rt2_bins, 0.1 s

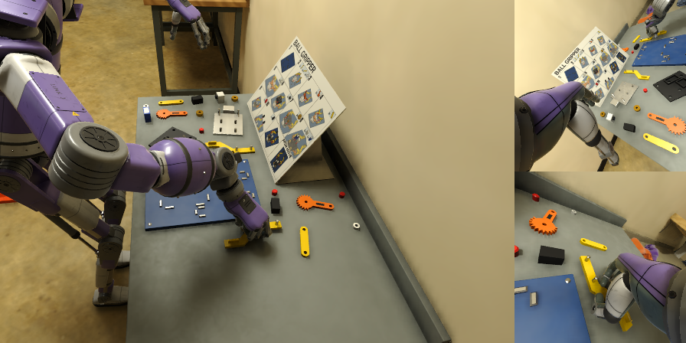R 502 -400 844, 0 0 -100, 71 -71 0, 7, tips 18 31 107, 19 61 108, 6 45 63, -10 42 56. L 395 245 1058, 0 0 -100, -82 57 0, 96, tips 15 12 123, 21 -106 124, 4 -106 125, -13 -107 122. Base. Camera 341 -889 1575, 22 68 -70, 97 -21 10

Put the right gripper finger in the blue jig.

0 128 128 133 128 128 128 255 128 128 128 128 128 128 128 128 128 128 128 128 128 128 128 128 128 128 0 128 128 128 128 128 128 128 128 128 128 128 128 128 128 128
